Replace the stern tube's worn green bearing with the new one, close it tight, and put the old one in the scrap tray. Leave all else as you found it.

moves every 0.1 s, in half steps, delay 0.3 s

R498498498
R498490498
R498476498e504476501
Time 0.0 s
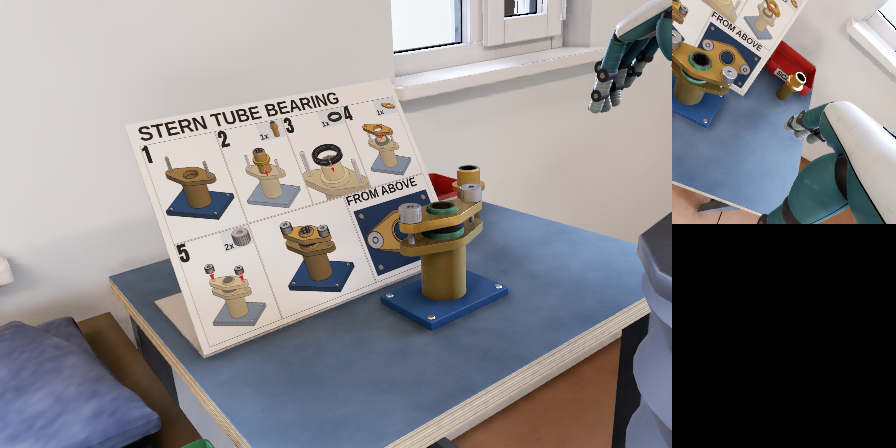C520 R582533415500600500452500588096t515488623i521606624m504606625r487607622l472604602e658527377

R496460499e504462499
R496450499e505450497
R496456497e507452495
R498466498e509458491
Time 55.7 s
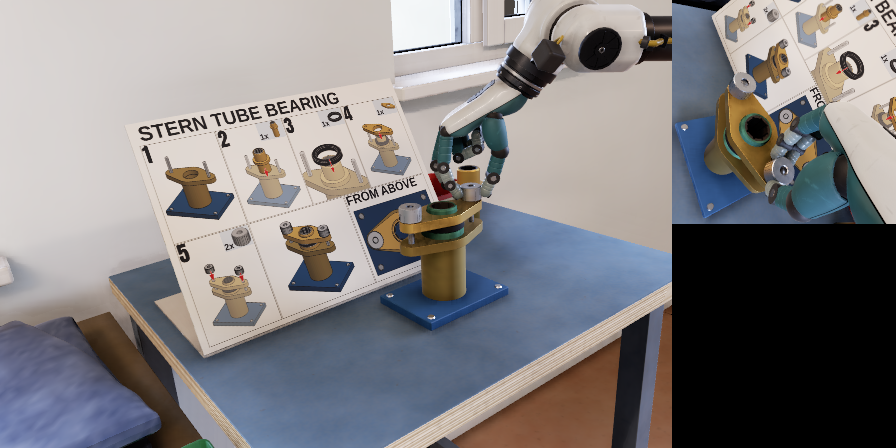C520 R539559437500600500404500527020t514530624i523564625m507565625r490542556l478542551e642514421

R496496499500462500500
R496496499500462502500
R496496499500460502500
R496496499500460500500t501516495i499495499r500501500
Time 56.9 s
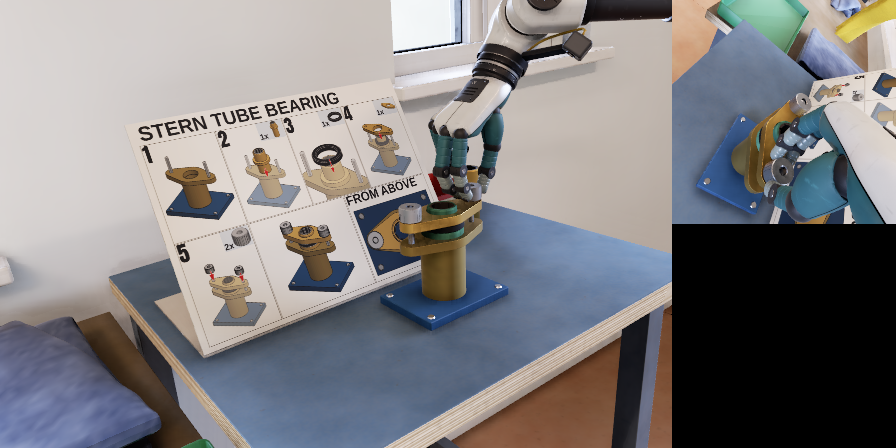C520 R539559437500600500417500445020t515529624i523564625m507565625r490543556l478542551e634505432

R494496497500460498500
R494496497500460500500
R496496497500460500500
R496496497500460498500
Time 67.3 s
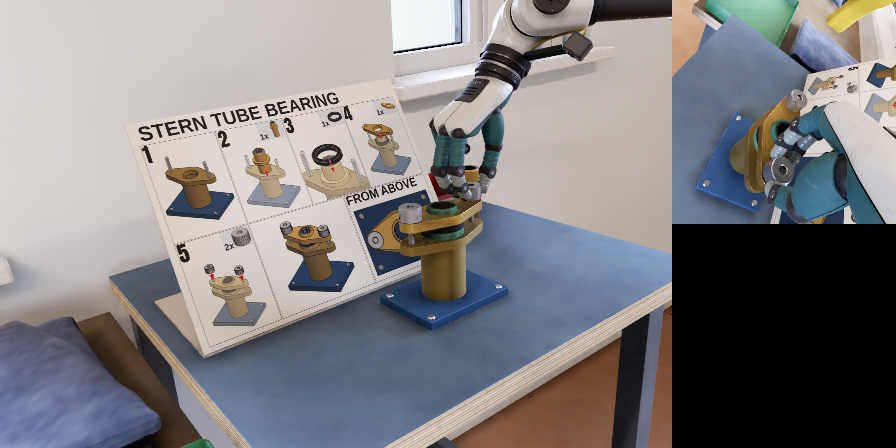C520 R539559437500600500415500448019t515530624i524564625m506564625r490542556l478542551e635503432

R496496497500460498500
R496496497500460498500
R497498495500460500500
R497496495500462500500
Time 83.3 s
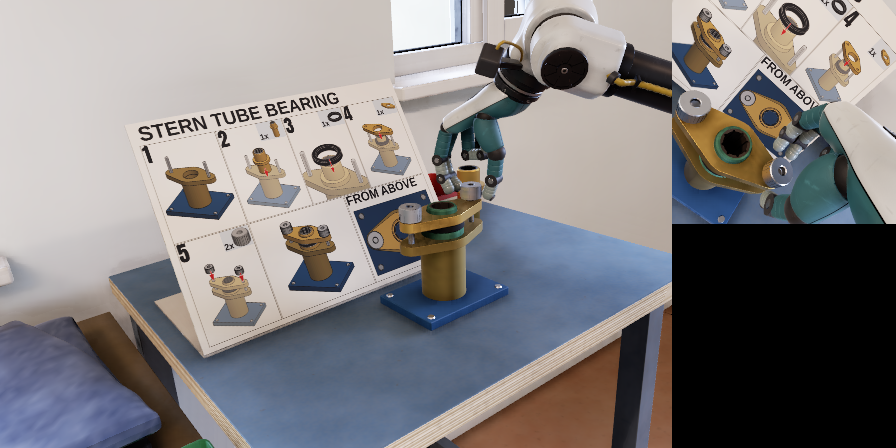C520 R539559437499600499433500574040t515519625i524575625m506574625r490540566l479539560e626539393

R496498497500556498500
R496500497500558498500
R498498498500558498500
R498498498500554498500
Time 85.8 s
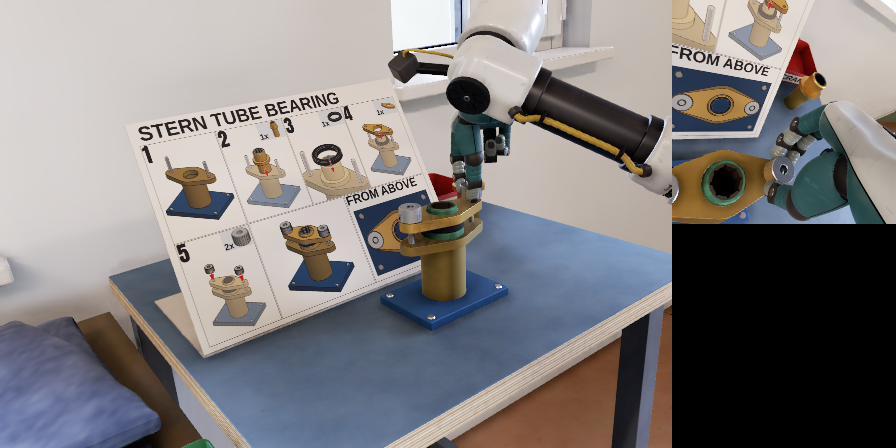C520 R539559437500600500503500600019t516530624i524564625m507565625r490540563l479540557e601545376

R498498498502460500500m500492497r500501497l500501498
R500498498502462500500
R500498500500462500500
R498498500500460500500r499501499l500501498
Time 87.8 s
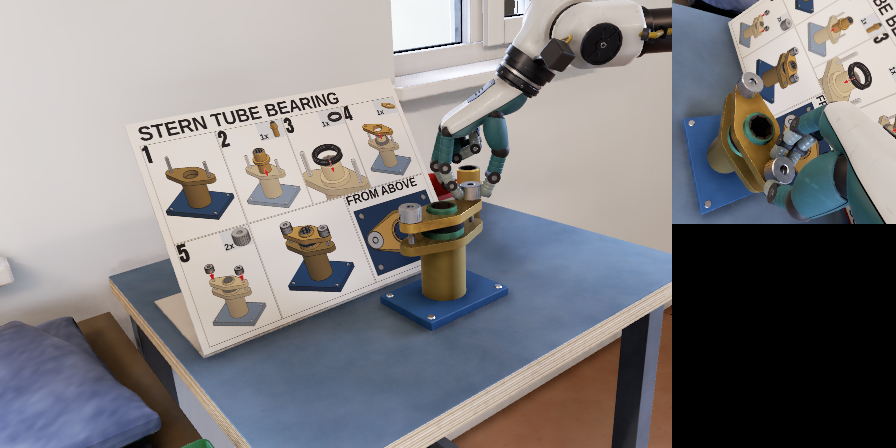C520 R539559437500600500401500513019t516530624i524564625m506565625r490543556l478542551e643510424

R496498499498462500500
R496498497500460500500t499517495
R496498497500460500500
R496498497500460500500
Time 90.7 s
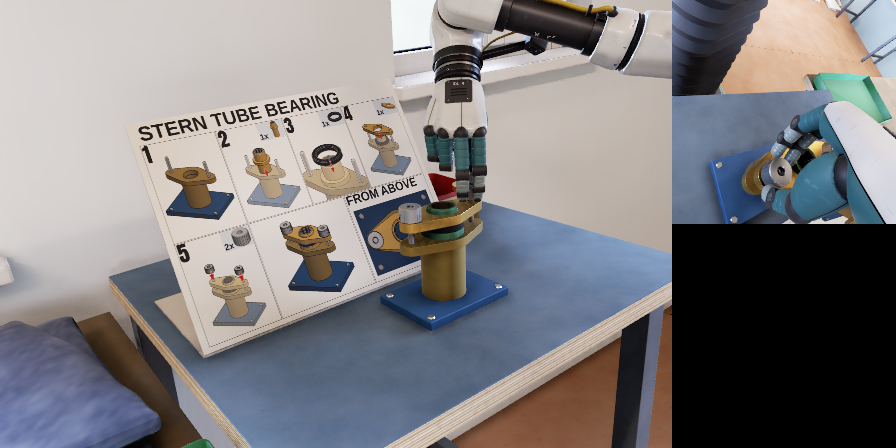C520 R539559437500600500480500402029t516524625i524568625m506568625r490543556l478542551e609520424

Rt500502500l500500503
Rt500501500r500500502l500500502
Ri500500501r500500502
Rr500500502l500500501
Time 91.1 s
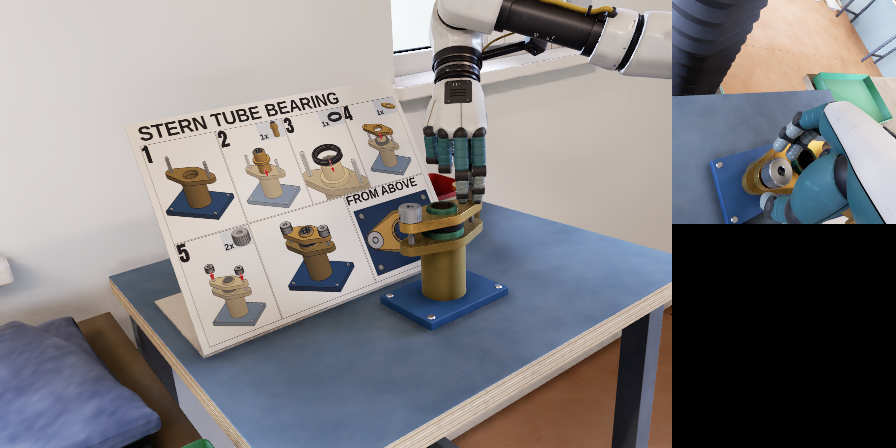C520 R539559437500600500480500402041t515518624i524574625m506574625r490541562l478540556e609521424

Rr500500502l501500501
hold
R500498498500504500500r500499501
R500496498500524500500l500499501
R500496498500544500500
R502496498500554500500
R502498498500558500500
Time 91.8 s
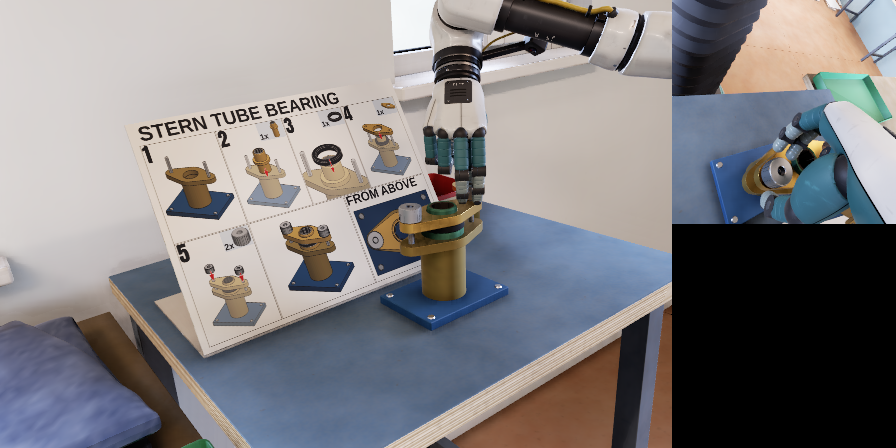C520 R539559437500600500480500402040t515519624i524574626m506574625r490541565l479540559e609521424

R500498498500558500500
R498498498500558500500
R498496498502558502500
R500496498502558502500
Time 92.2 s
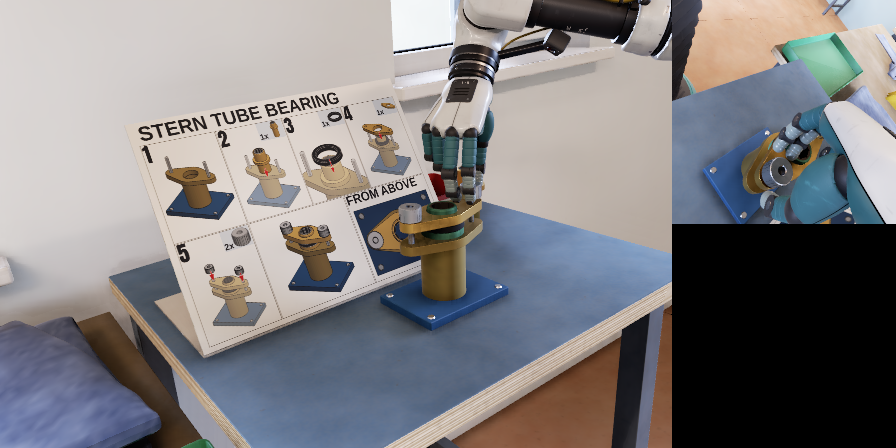C520 R539559437501600500446500416040t515519624i524574626m506574625r490540566l479539560e622515428

R500498498500558500500
R498498498500558500500
R498498498500558500500
R499498496500558500500
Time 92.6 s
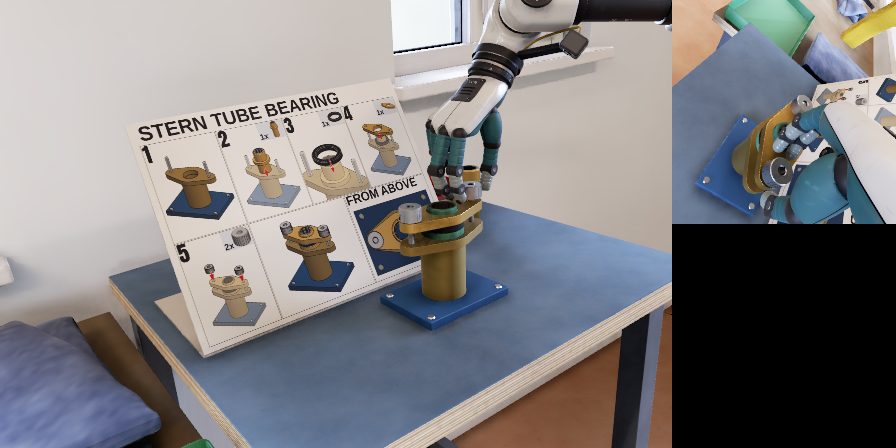C520 R539559437500600500416500445040t515519624i524574626m506574625r490540566l479539560e634504432

R498498498500558502500
R498498498502558502500
R498498498502558500500
R498498498500558498500
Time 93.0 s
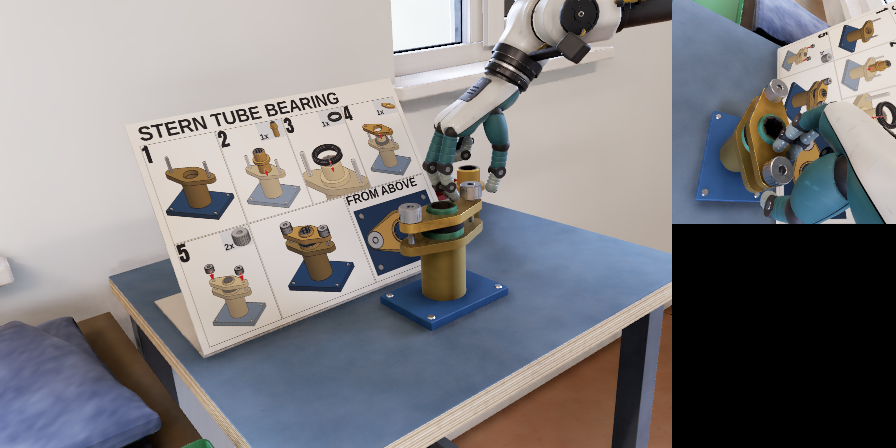C520 R539559437501600500401501484040t515519624i524574626m506574625r490540566l479539560e641500431

R498500498500558498500
R496500497500558500500
R496500497500558500500
R496498499500558498500
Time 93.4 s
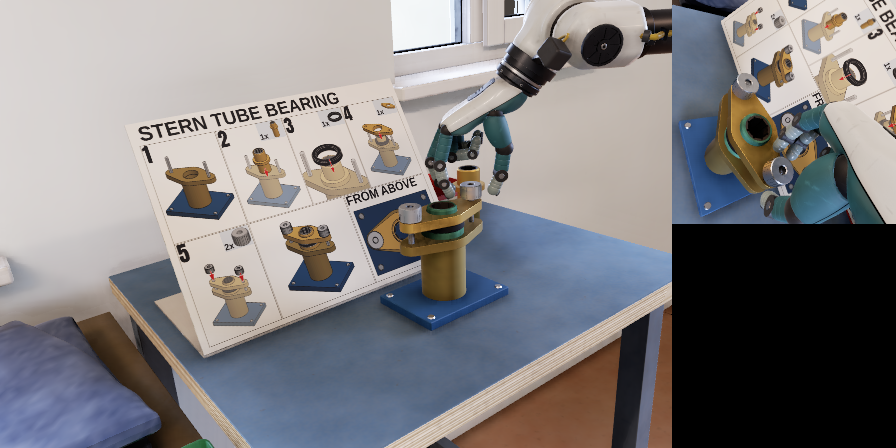C520 R539559437500600500403500526040t515519624i524574626m506574625r490540566l479539560e643513421

R498498498500558498500
R498500498500558498500
R498500498500558498500
R496500497501556496500
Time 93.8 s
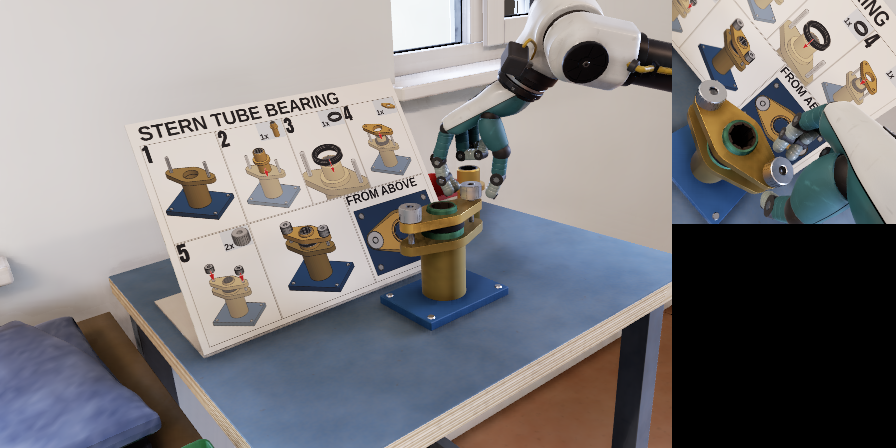C520 R539559437499600500422499563040t515519624i524574626m506574625r490540566l479539560e633533403

R497500495501556496500
R497500495500558498500
R498498498500558498500
R498498498498558498500
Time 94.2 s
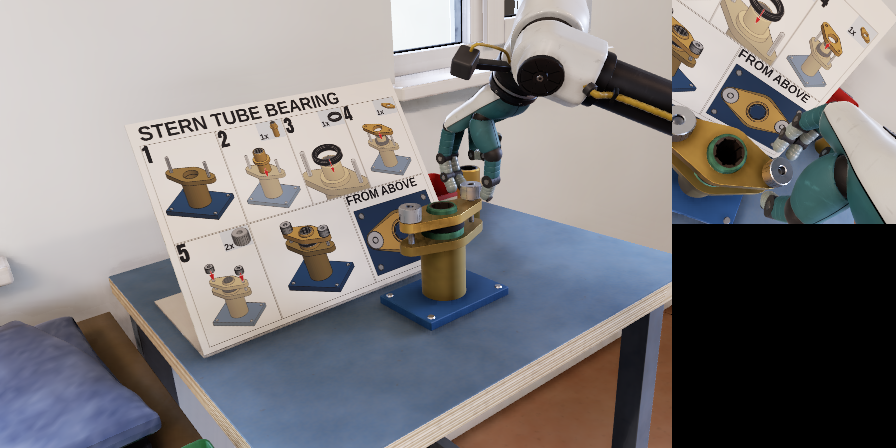C520 R539559437499600500450499587040t515519624i524574626m506574625r490540566l479539560e618543385

R498500498498558498500
R498500498500554500500
R498498498500534500500
hold
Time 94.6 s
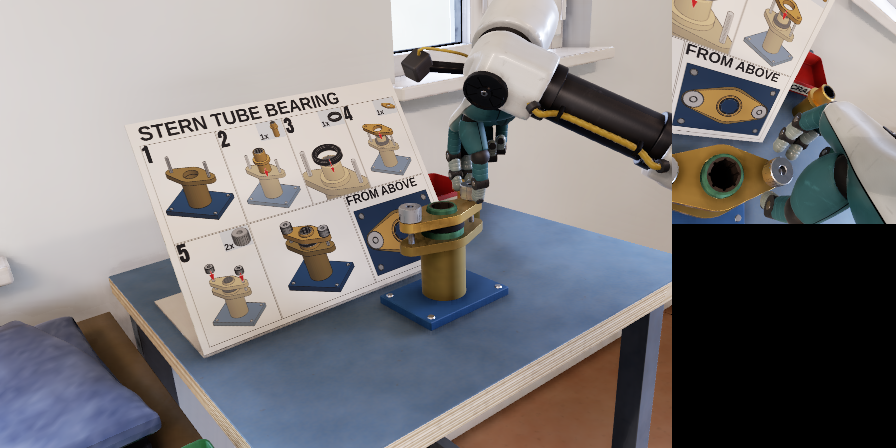C520 R539559437500600500495500600040t515519624i524574626m506574625r490540566l479539560e604545377

hold
hold
hold
Rt500505500i500494499m500496500
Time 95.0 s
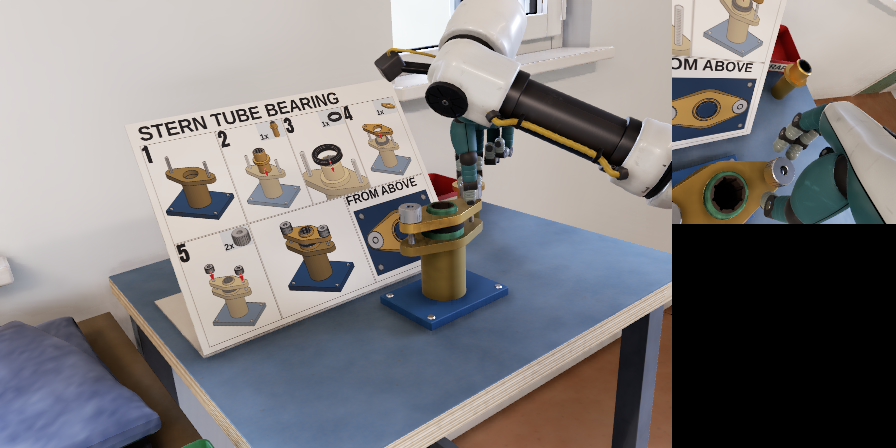C520 R539559437499600500521500598040t515519624i524574626m506574625r490540566l479539560e596545375

R498500498
R498498498i500494500m500496500
Rt500504500i500496500m500496500
R500494498i500496500m500496500
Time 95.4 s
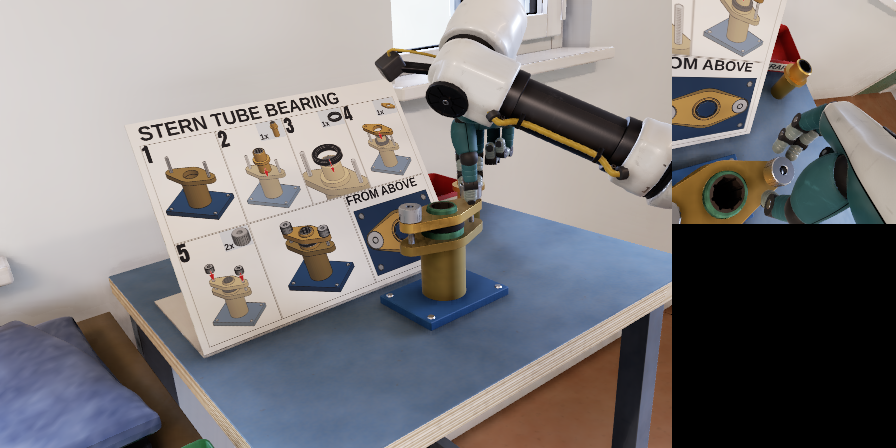C520 R539559437500600500520500598035t515521624i524570625m506572625r490540566l479539560e596545375

Rt500504500i500495500m500496500
Rt500504500m500496500
Rt500504500i499500500m500496500
R499498496500498500500t500501500i499498500m501500500
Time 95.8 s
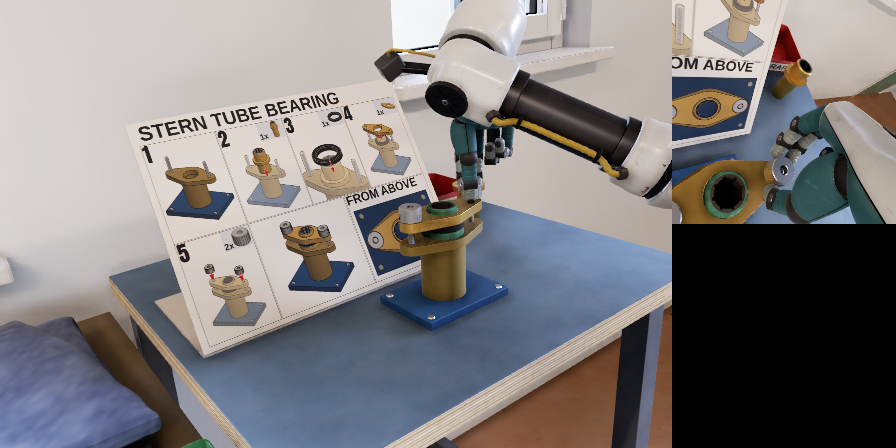C520 R539559437500600500520500598025t515526624i524565625m506567625r490540566l479539560e596545375

R499500496500484500500t500506499i499495499m500498499l500500499
R499502496500470500500t501512497i499492498m500495498r500500497l501500497
R500500498500462500500m500494498
R500498498500460500500t501513496i499491497m500493497r500500497l501501497
R500500498502460500500t501514496m500493497r500500497l501501497
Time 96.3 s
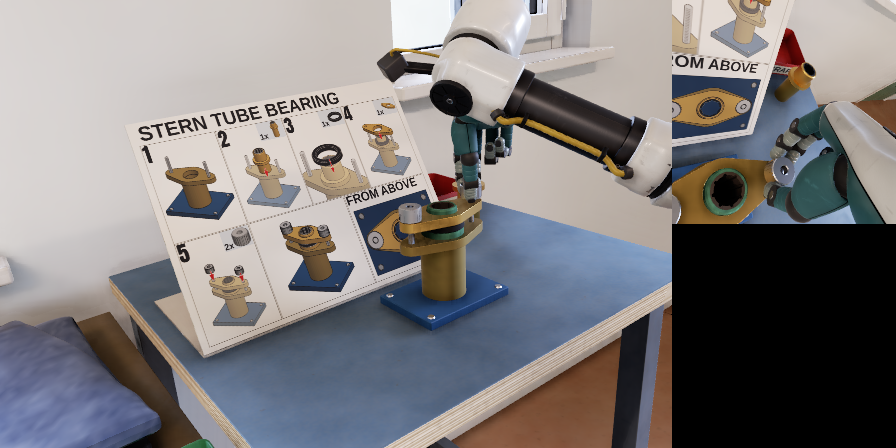C520 R539559437500600500513500599021t515528624i524564626m506565625r490540566l478539559e597545375

R501500496502460500500t500515495i498491497r500500497
R501498496500460500500r500500497l500500498
R500498498500462500500r500501497l500500498
R500498498500462500500
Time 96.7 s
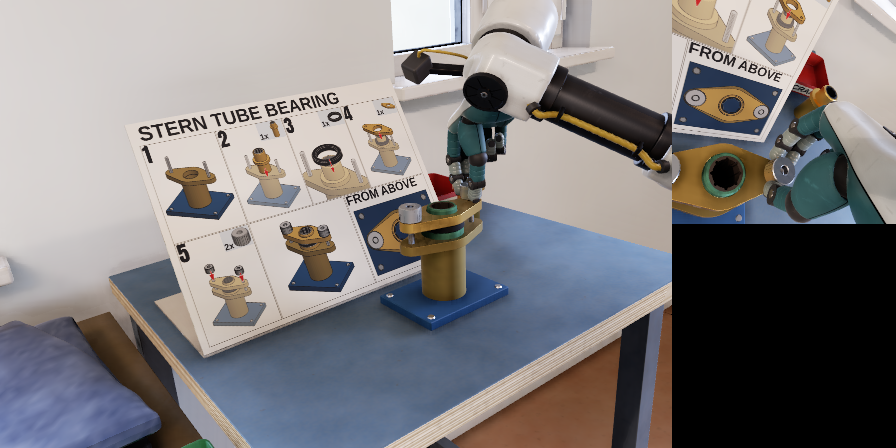C520 R539559437500600500485500599019t516529624i524563625m506564625r490540561l479540555e605545377

R498498498500460500500r500501498l500501498
R498498498500460500500
R500498498500462500500
R500498500500462500500r499501499l500501499
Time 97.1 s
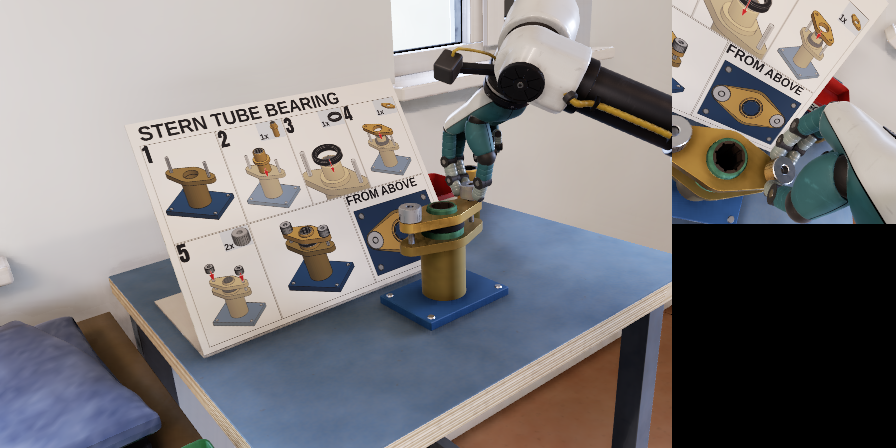C520 R539559437500600500457500590019t516529624i524563625m506565625r491540558l479540553e614544382

R500498498500460500500
R500498498500460500500
R498498500498462500500i499491497r500502499
R498498500498462500500
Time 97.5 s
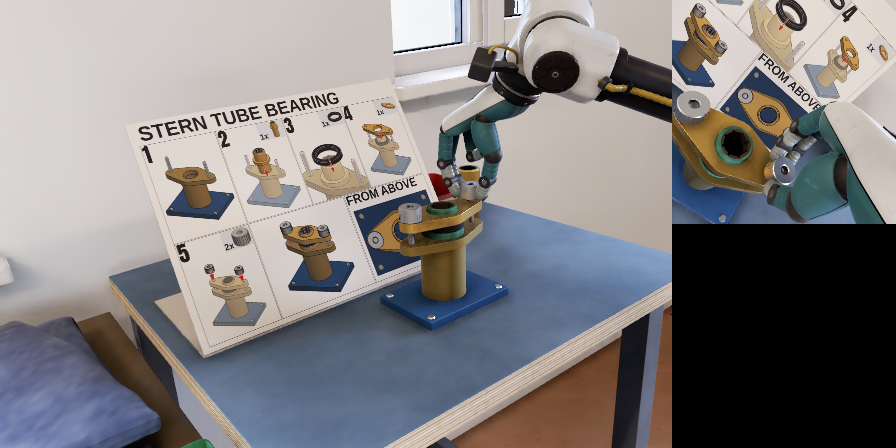C520 R539559437500600500434500575019t516529624i523563625m506564625r490541557l478541551e625540392

R498498498500462502500
R498498498500460502500
R498498500500460500500
R498498500500462500500
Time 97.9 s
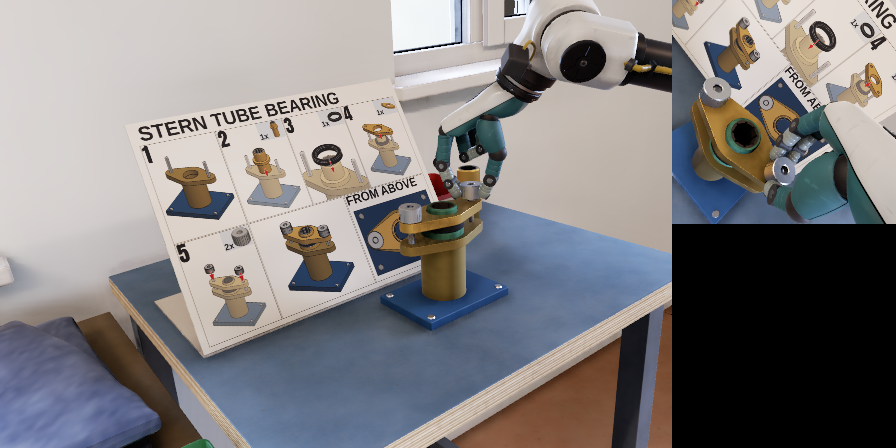C520 R539559437501600500417501556019t516529624i524563625m506564624r490543556l478542551e635531405

R498498500500462500500
R498498500500460500500
R496498499500460500500
R496498499500462500500
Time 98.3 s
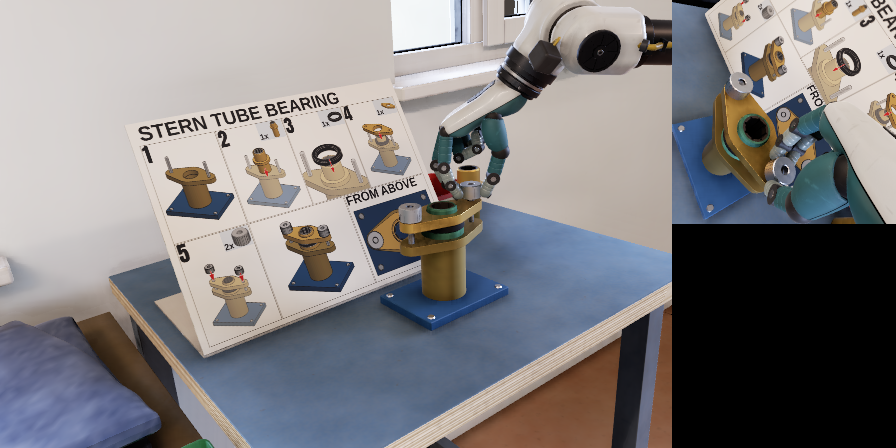C520 R539559437500600500404500527019t515529624i524563625m506564624r490543556l478542551e641517418

R498498500500462500500
R498498500500460500500
R498498500500460500500
R496496499500460500500
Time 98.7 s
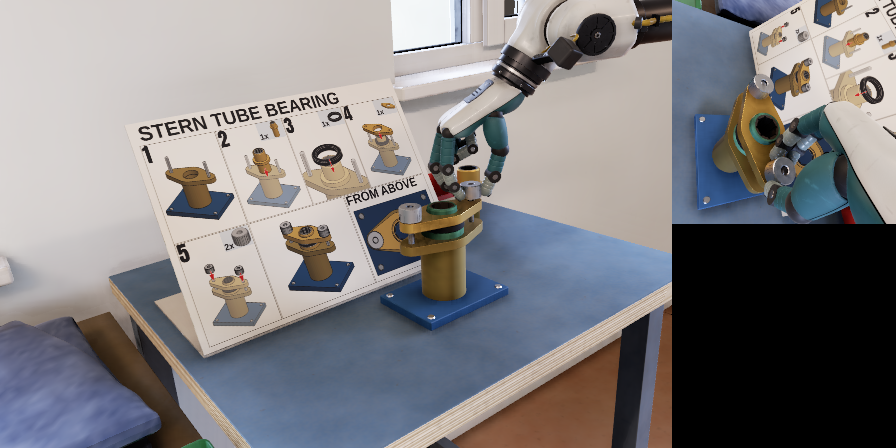C520 R539559437500600500400500502019t515529624i524563625m506564624r490543556l478542551e642506427

R496498499500462500500
R496498499500462500500
R496496499500460500500t499515496i499492498
R496496499500460500500
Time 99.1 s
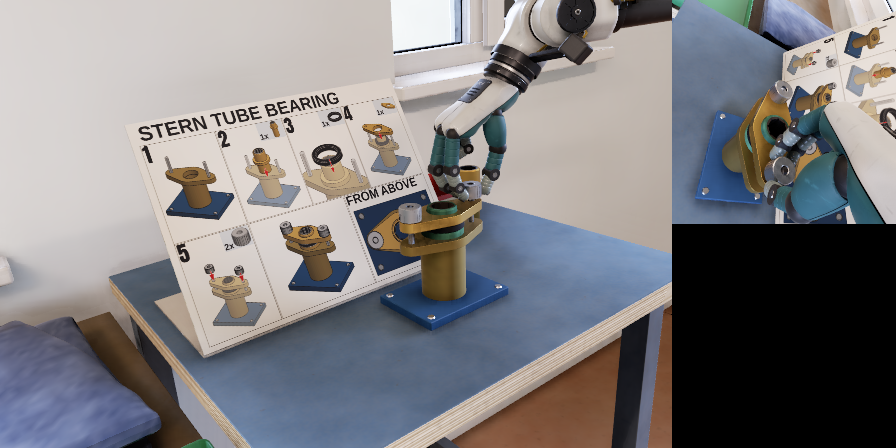C520 R539559437500600500404500470019t516529624i524563625m506564624r490543556l478542551e640500432

R496496497500460500500
R498498498500460500500
R496496497500460500500
R496496497500460500500
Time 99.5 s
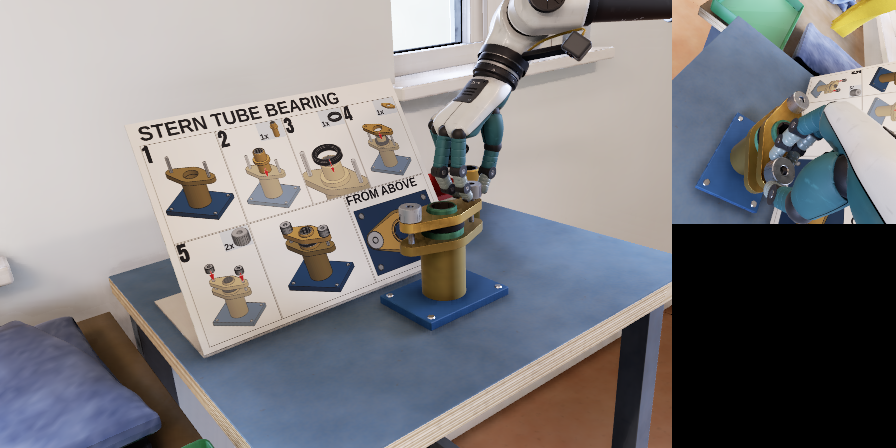C520 R539559437500600500415500448019t516529624i525562625m506564624r490543556l478542551e635504432

R496496497500460500500
R496496497500462498500
R496496497500462498500
R496496497500460500500
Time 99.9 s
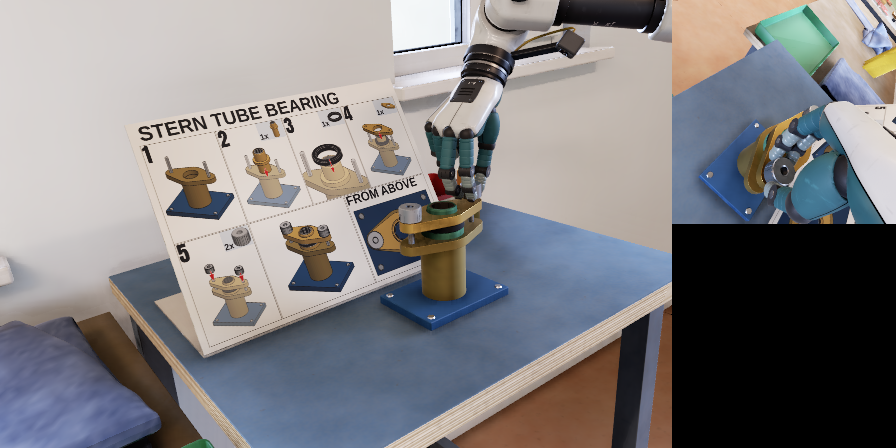C520 R539559437500600500433500426019t515529624i525562625m506564624r490543556l478542551e628510430

R496496497500460500500
R496496497500460498500
R496496497500464498500
R496496497500476500500
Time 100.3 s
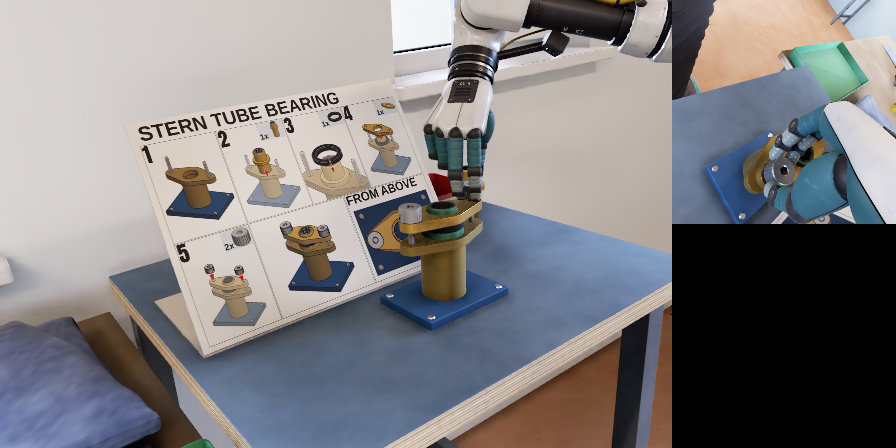C520 R539559437499600500460500409019t515529624i525562625m506564624r490543556l478542551e618516427

hold
hold
Rt500512497i499495499m500496499
Rt500504499i500498499m500498499
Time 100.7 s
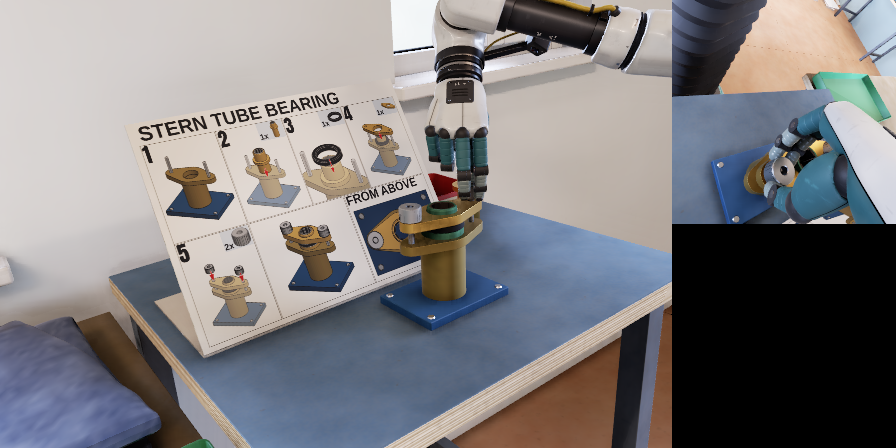C520 R539559437500600500480499402019t515529624i525562625m506564624r490543556l478542551e610520425

Rt500499500i500501500m500501500
Rt500497500i500503500m500503500
Rt499495500i500505500m500505500
Rt499491500i499512500m500508500r500498504l500499504
Rt499493500i499509500l500499503
Rt500497500i499505500r500498506l501498505
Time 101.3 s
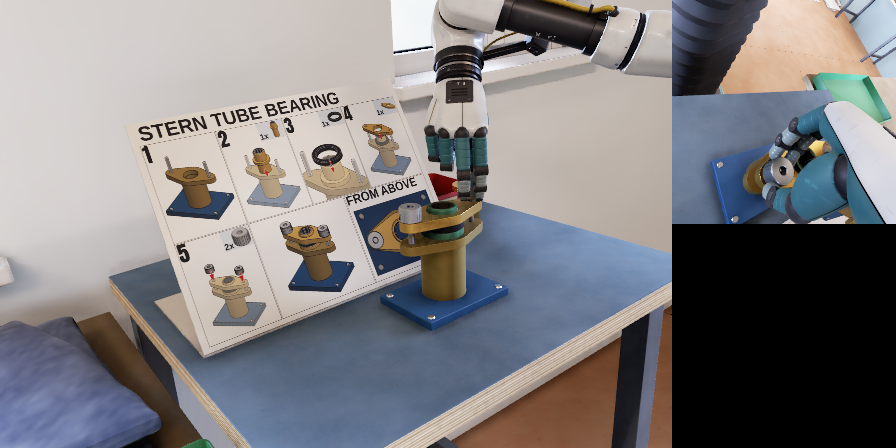C520 R539559437500600500480500402024t516526624i525564626m506566625r490543556l478542551e609520425

Rm500502501l500500503
Rr500500504l500500503
Rr500500502l500500502
Rr500500502
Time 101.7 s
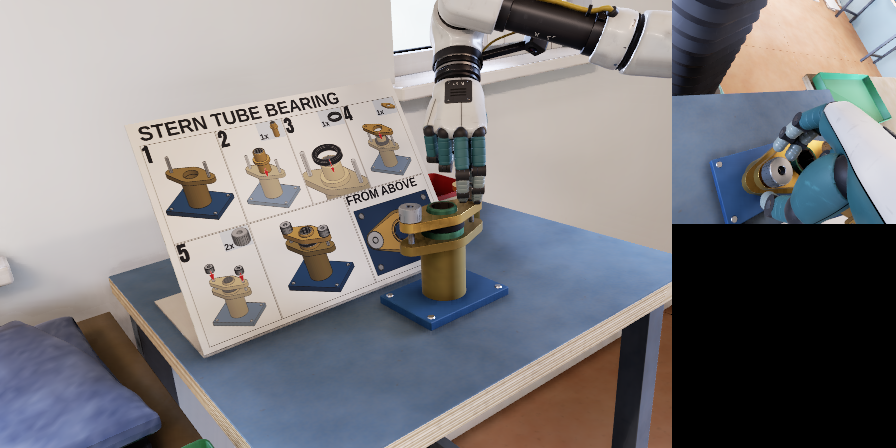C520 R539559437500600500480500402040t515519624i524574626m506573625r490541559l478541554e609520424

Rr500500502l500500501
Rl500500501
hold
R500496498500504500500
R500496498500524500500l501499501
R500498498500544498500
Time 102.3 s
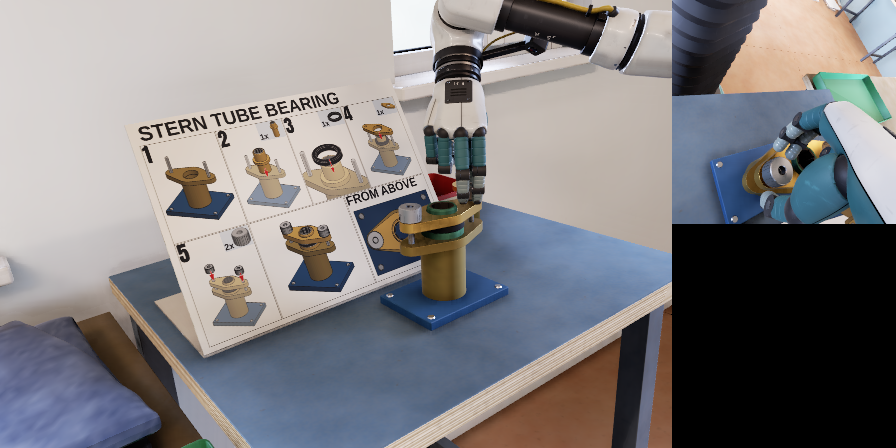C520 R539559437500600500480500402041t515519624i524575626m507575626r490541566l478540558e609520424

R500498498500556500500
R501496496500558500500
R502496498502558500500
R500498498502558500500
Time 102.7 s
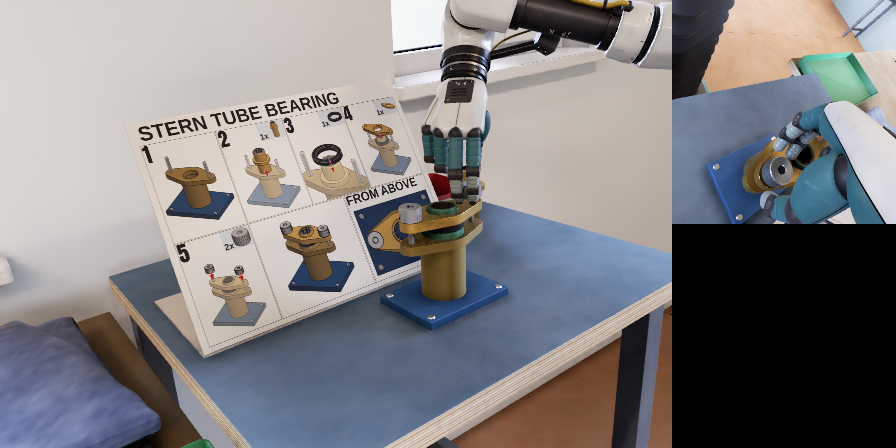C520 R539559437501600500464500407040t515519624i524575626m507575626r490541566l479539559e614518426

R498498498500556502500
R498498498500556502500
R498498498500558500500
R498498498500558500500
